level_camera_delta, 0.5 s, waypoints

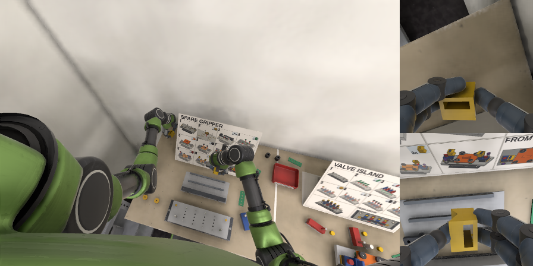R 84 825 284, 0 100 0, 96 0 -26, 12, tips 0 -15 144, 12 15 146, -12 14 146. L -173 917 556, -1 100 0, 69 1 72, 16, tips 0 16 143, 12 -9 143, -12 -26 148. Base. Head 16 59. Camera 974, 0 86 51, 100 0 0

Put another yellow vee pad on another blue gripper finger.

R630469533500495500488t500525488i500476488m500473486 L488433493507594502484t500475488i500504499m500539482 B500500500
